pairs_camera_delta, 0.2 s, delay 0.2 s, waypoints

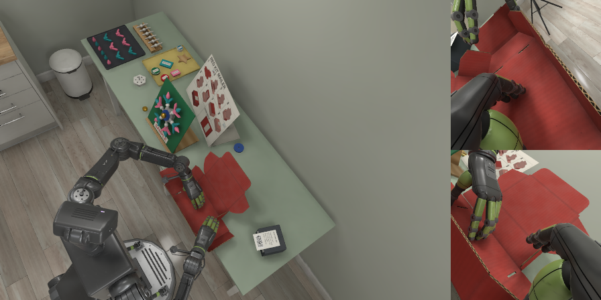R -93 375 1522, 9 1 100, 37 -93 -3, 96, tips 15 -14 122, 21 106 124, 4 106 126, -13 107 122, -28 105 102. L -176 246 1645, -8 48 88, -55 -75 36, 96, tips 16 8 123, 21 -105 125, 4 -106 125, -12 -107 122, -28 -103 103. Base. Camera 2444, 10 -47 -88

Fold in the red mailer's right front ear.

R: position x=+19 y=-20 z=+10 rotation rx=+0.0 ry=+6.3 rz=+10.2 thumb thumb_x=-1 thumb_y=+3 thumb_z=+1 index index_x=+0 index_y=-1 index_z=+0 middle middle_x=+0 middle_y=+0 middle_z=+0 ring ring_x=+0 ring_y=-1 ring_z=+0 little little_x=+0 little_y=+0 little_z=+0 | L: position x=-4 y=+3 z=+10 rotation rx=+1.7 ry=-1.7 rz=+0.9 thumb thumb_x=+0 thumb_y=+0 thumb_z=+0 index index_x=+0 index_y=-2 index_z=+0 middle middle_x=-1 middle_y=+6 middle_z=+2 ring ring_x=+0 ring_y=+1 ring_z=+0 little little_x=+0 little_y=+0 little_z=+0 | base forward=+0 left=+0 turn_left=+0.0
